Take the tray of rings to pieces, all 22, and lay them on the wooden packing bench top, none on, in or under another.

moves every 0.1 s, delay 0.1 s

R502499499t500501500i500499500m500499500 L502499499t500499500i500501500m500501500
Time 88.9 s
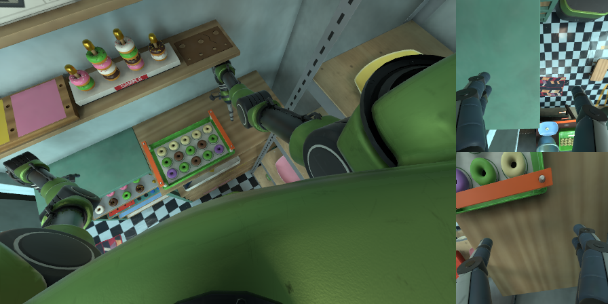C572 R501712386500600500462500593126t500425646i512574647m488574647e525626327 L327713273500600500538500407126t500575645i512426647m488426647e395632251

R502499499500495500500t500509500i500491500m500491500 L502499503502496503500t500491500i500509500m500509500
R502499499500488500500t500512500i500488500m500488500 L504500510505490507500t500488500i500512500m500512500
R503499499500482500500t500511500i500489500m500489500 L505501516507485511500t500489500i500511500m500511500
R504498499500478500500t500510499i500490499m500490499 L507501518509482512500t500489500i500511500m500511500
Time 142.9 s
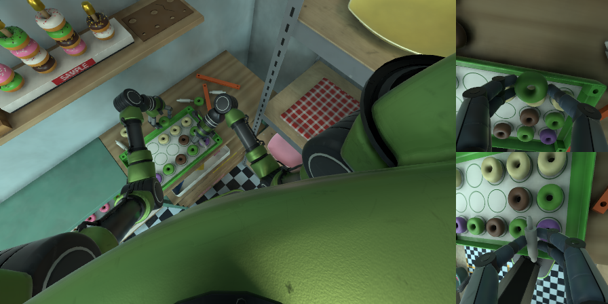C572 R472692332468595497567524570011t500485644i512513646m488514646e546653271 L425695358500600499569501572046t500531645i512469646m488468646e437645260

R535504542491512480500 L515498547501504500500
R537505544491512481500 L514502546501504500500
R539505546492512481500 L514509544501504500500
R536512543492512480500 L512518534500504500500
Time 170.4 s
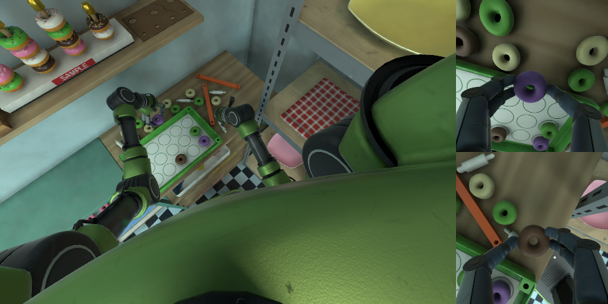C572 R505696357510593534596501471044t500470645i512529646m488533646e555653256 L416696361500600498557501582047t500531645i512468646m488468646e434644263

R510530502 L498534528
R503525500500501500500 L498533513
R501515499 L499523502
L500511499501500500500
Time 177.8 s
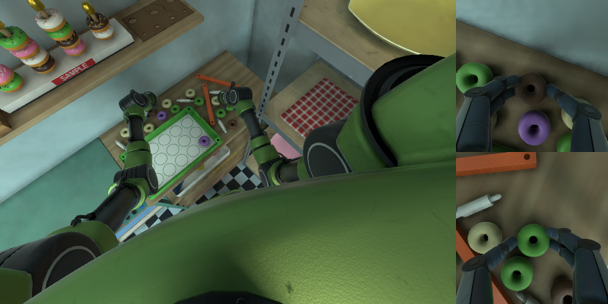C572 R504707385511593534595500469045t500468645i512529646m488533646e545652279 L400707377470593519554500584044t500531645i512472646m488468647e433640270

L501501499
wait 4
R499500500
hold
Lt500493499i500503499m500510497
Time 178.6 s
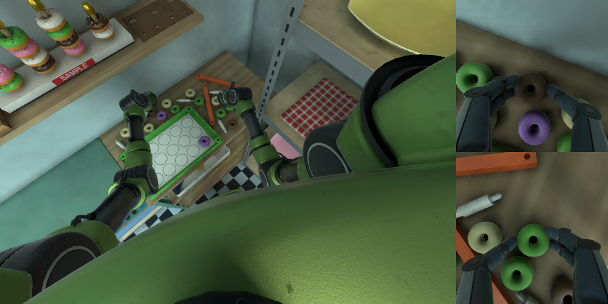C572 R504707386511593534595500469045t500469645i512529646m488533646e544652280 L400707378470593519554500584044t500531645i512472646m488467647e433640270

hold
hold
R501499499t500504500i500497500m500495500 Lt500496499i500502500m500505499
R501498499t500499500i500499500m500499500 L500499499t500499500i500500501m500500501
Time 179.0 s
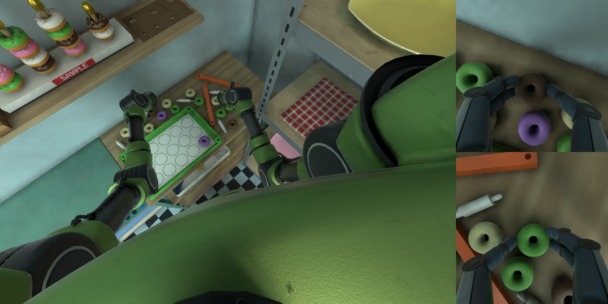C572 R504707386511593534595500469045t500469645i512529646m488533646e544652280 L401707378470593519554500584045t500531645i512472646m488468646e433640270

R501497499t500498500i500502500m500501500 L500498499t500501500i500498501m500498501
R500495499t500498500i500503500m500503500 L501494499t500503500i500497500m500497500
R500490499t500497500i500505500m500504500 L502482498t500504500i500496500m500496500
R500483499t500493500i500510500m500508500 L505469496t500508500i500490500m500493500
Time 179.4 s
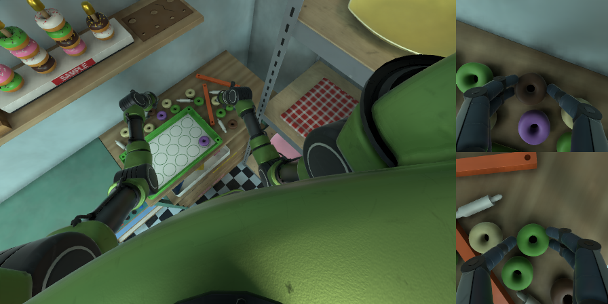C572 R504706386511593534595500469049t500466645i512531646m488534647e544652280 L401707377470593519554500584048t500533645i512470646m488466647e433640270

R500475500t500484500i500517500m500515500 L518467488500503500500t500515500i500483500m500485500
R499469501t500484500i500516500m500514499 L533473479500507500500t500516500i500483500m500486500
R498465503m500510499 L547485470500510500500i500488500
R497463506t500495500m500504500 L553493467500512500500
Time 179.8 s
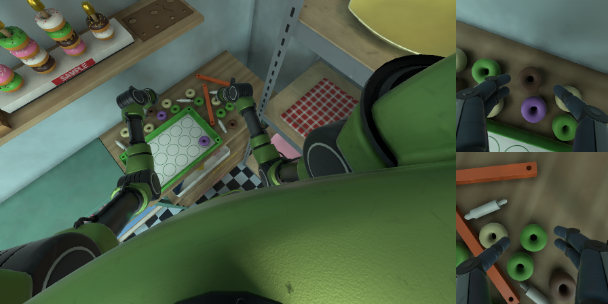C572 R504700386511593534595500469076t500453645i512546647m488547647e544652280 L406698375471593520557500582075t500546645i512455647m488453647e436643265

R497463509 L556498465500512500500
R496463511 L556499465500512500500
R495464512i500501500 L556500464500512500500i500499500
R495464512 L556500464500512499500
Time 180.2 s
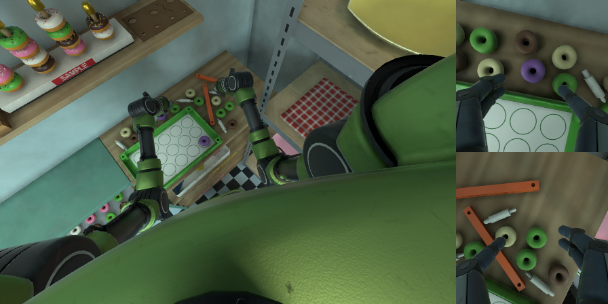C572 R503688389511593534595500469085t500448645i512550646m488551647e543651284 L423696364473593524567500574085t500552645i512450647m488449647e442649252

R495464512 L557500464500512499500
R495463512 L557500465500512499500
R495463512 L557500465500512500500
R494464512 L556500465499512500500
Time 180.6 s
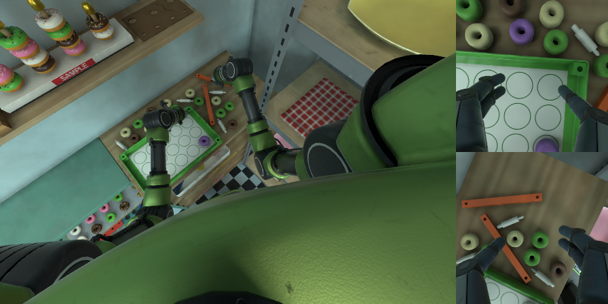C572 R501676393511593534595500470085t500448645i512551646m488551647e540649291 L442696353477593528577499564086t500552645i512449647m488449647e446652239

R495465512 L556500464499512500500
R495467511 L555500465500512499500
R496470510 L552500467500511499500
R496474508 L545499471500510499500
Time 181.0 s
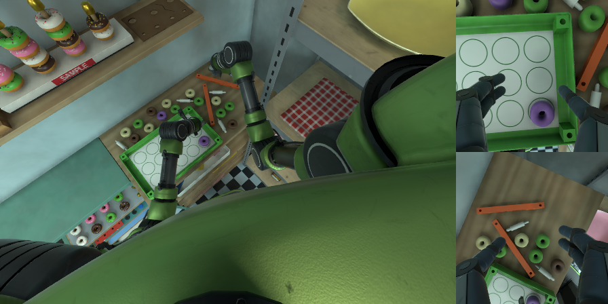C572 R499665397511593534595500469085t500448645i512551646m488551647e537647298 L461696341481593530585500553086t500552645i512449647m488449647e448653229

R497483505 L530499480
L515499490
hold
L501500499
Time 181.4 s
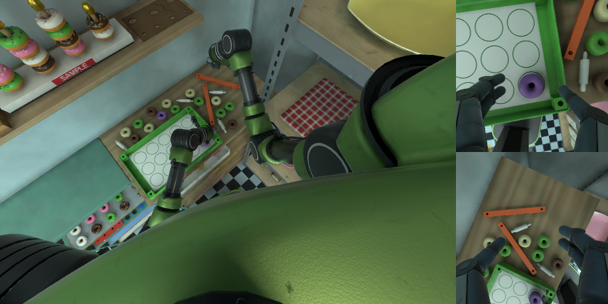C572 R498658400511593534595500469085t500448645i512551646m488551647e536645303 L473696334484593532589500546086t500552645i512449647m488449647e447653224

R500499499
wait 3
R501499498
hold
hold
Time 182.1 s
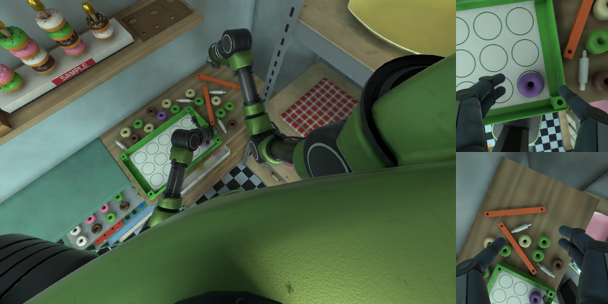C572 R498658400511593534595500469085t500448645i512551646m488551647e536645303 L473696334484594532589499545086t500552645i512449647m488449647e447653224

hold
L500511499500501501500t500495500i500504500m500504500
L500522499t500487500i500512500m500512500
L500528499t500487500i500512500
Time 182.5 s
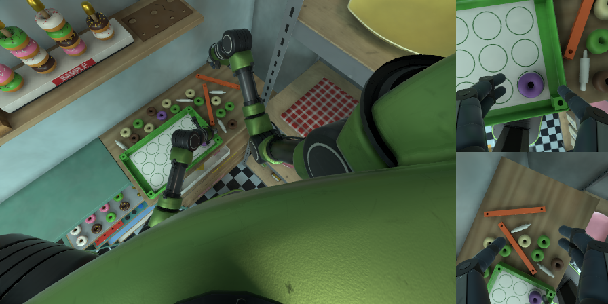C572 R498658399511593534595500469085t500448645i512551646m488551647e536645303 L473698334484593532589500545082t500549645i512451647m488451647e447653224

L500525499t500488500i500512500m500512500
L500517499t500488500i500512500m500512500
L500510499t500490500i500512500m500512500
Lt500497500i500503500m500502500
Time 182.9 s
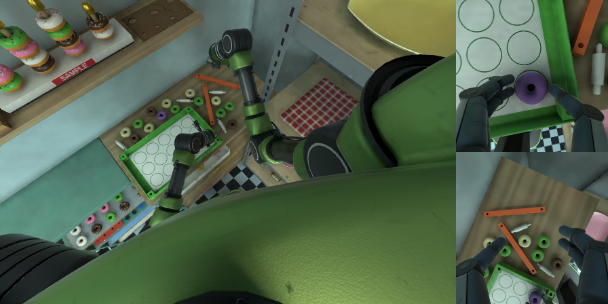C572 R498658399511593534595500469085t500448645i512551646m488551647e536645302 L473705334484593532589500545051t500534645i512466647m488465647e447653224

Lt500495499i500503499m500505499
Lt500492498i500504499m500507499
hold
Lt500492498i500506499m500509499
hold
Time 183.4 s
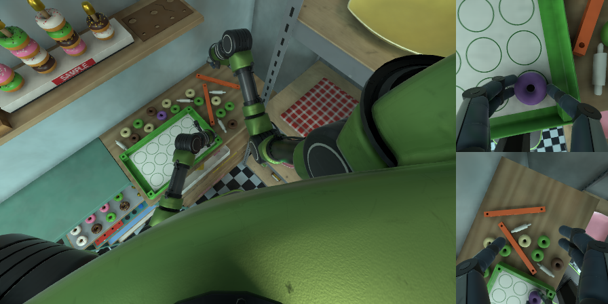C571 R498658399511593534595500469085t500448645i512551646m488551647e536645303 L473706334483593532590501545047t500531645i512469646m488466646e447653225

L500497498
L500486499500500500500t500493499
L505475503500502500500
L513465511500504500500
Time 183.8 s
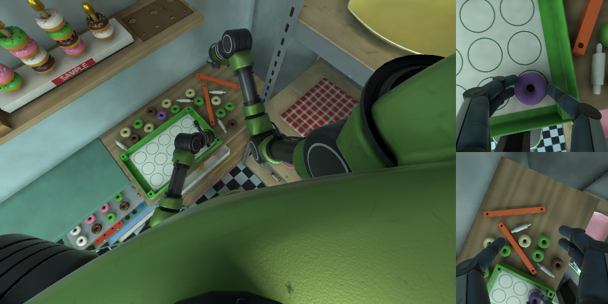C572 R498658399511593534595500469085t500448645i512551646m488551647e536645302 L473704334483593532590501545046t500531645i512470646m488466646e447653224

L525467521500508500500
R500499499 L538478532500513500500
L547490540500517500500
L552496544500518499500
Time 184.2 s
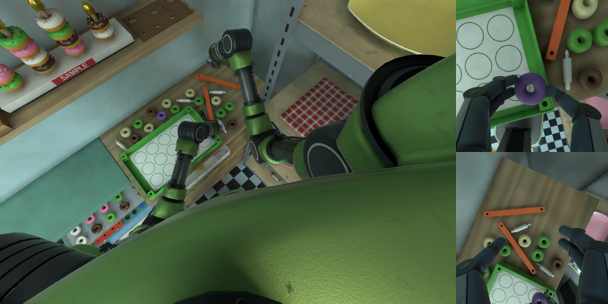C571 R498658399511593534595500469085t500448645i512551646m488551647e536645303 L482695342486593533594501535046t500531645i512470646m488466646e449653232

L554498544500519499500
L554499544500518499500
L553499544501519499500
L553499544501519499500
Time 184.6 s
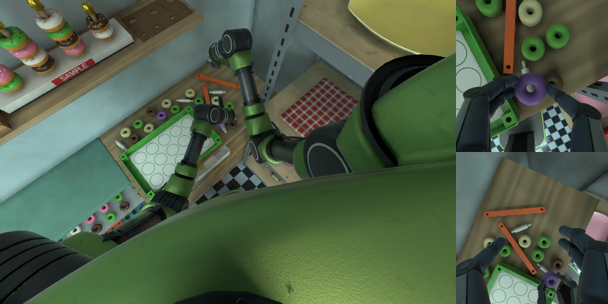C572 R498658399511593534595500469085t500448645i512551646m488551647e536645302 L499695357494594535599501515046t500531645i512470646m488466646e456649251

L547507539501517499500
L537521531500513499500
L524531519500508499500
L512533509
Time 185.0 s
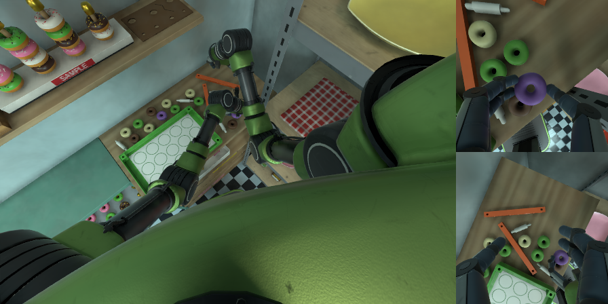C572 R498658399511593534595500469085t500448645i512551646m488551647e536645302 L515699370501594535600501497046t500531645i512470646m488466646e464640268

L503526502
L500515499
hold
hold
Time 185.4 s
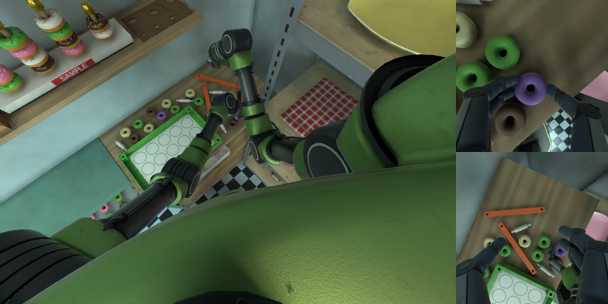C572 R498658399511593534595500469085t500448645i512551646m488551647e536645302 L517707371502593536600500495046t500531645i512470646m488466646e467637273

hold
Lt500494499i500503500m500507499
Lt500498500i500501500m500502500
L499497499t500501500i500499500m500499500
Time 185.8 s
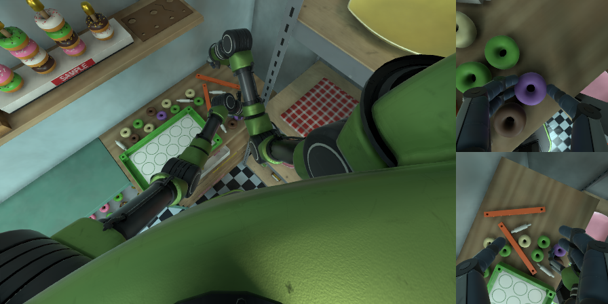C572 R498658399511593534595500469085t500448645i512551646m488551647e536645302 L517707371502593536600500495046t500531645i512470646m488466646e467637273

L499494498t500502500i500498500m500498500
L499482498t500503500i500496500m500497500
L497470495t500504500i500495500m500496500
L489462485t500513500i500487500m500488500
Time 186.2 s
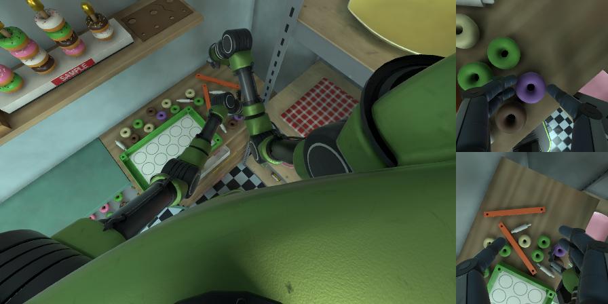C572 R498658399511593534595500469085t500448645i512551646m488551647e536645302 L517704371502593536600500495051t500534645i512468646m488464647e467637273

L480462472t500518500i500482500m500484500
L471468460m500489500
L467474453
L465478450t500503500
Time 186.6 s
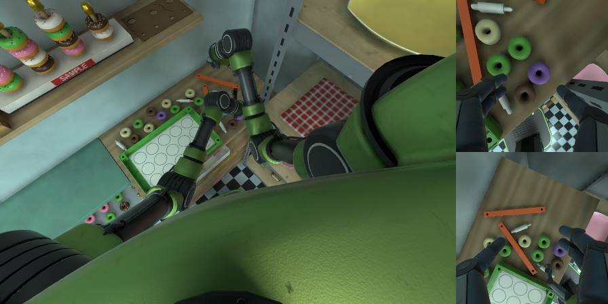C572 R498658399511593534595500469085t500448645i512551646m488551647e536645302 L510692363502593536600500495083t500550645i512451647m488450647e462643264

L464480449m500499500
L464480449
L465480450
L468482453
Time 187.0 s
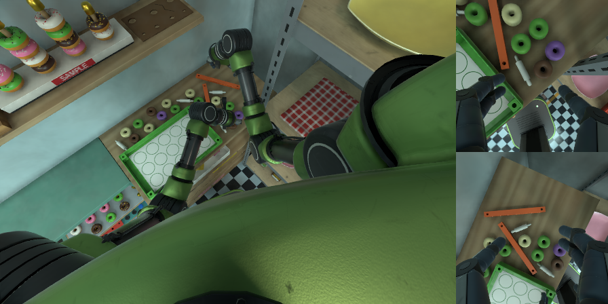C572 R498658399511593534595500469085t500448645i512551646m488551647e536645302 L499685346502593536600500495086t500552645i512449646m488449647e455650248

L472484460
L481490472
hold
hold
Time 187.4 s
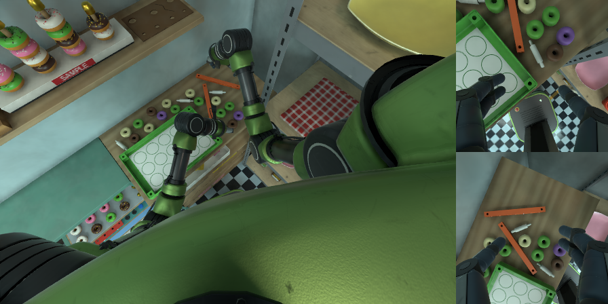C571 R498658399511593534595500469085t500448645i512551646m488551647e536645303 L490681335502593536600500495086t500552645i512449646m488449647e450653236

hold
hold
L500499499
hold
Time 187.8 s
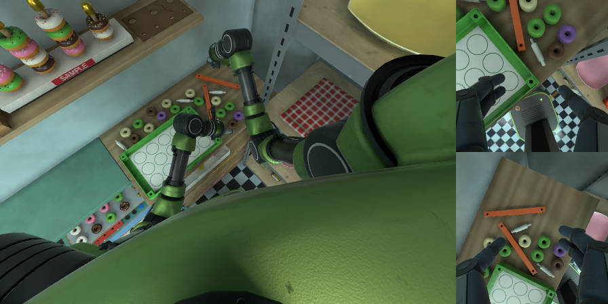C572 R498658399511593534595500469085t500448645i512551646m488551647e536645302 L490681334502593536600500495086t500552645i512449646m488449647e450653234

hold
hold
hold
hold
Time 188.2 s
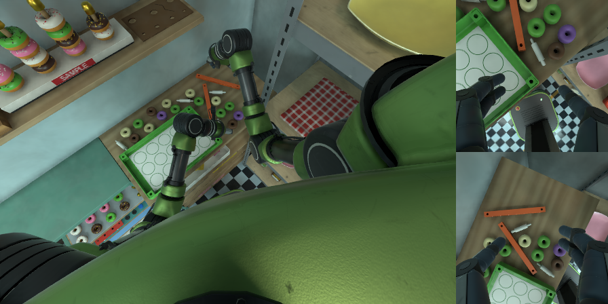C572 R498658399511593534595500469085t500448645i512551646m488551647e536645303 L490681334502593536600500495086t500552645i512449646m488449647e450653235

hold
hold
hold
hold
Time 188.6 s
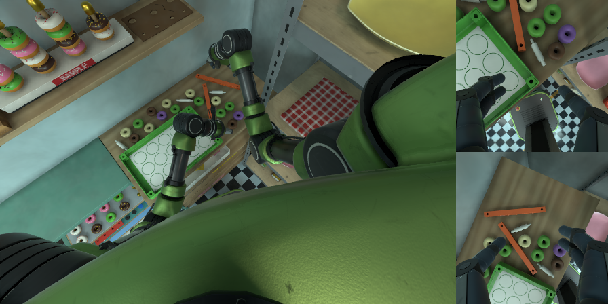C572 R498658399511593534595500469085t500448645i512551646m488551647e536645302 L490681334502593536600500495086t500552645i512449646m488449647e450653235

done
